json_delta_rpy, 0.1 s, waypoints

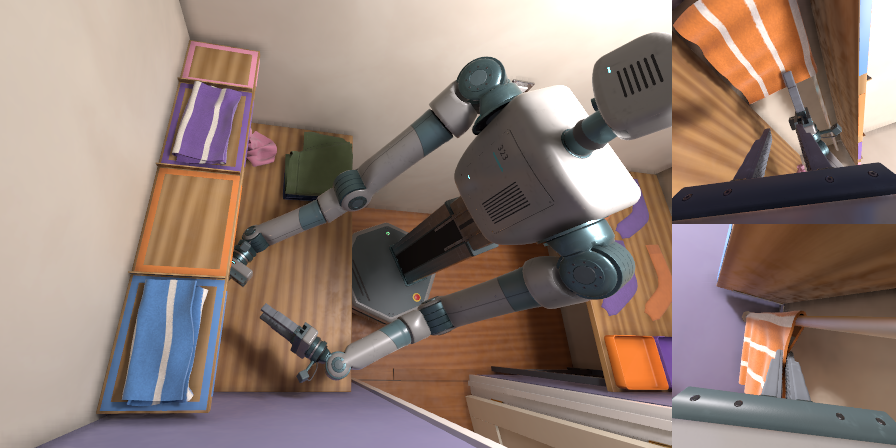R 898 -33 233, 83 56 10, 56 -83 0, 6. L 726 50 193, 55 -82 -14, -18 -28 94, 46. Base. Camera 724 138 1202, -28 -26 -92, -92 36 17

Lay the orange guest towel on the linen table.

{"right": {"position": {"x": -6.2, "y": -16.3, "z": 2.4}, "rotation": {"roll": 0.3, "pitch": 0.1, "yaw": 0.3}, "grip": 0.04}, "left": {"position": {"x": -0.1, "y": 0.0, "z": 0.5}, "rotation": {"roll": 0.0, "pitch": 0.5, "yaw": 0.2}}}
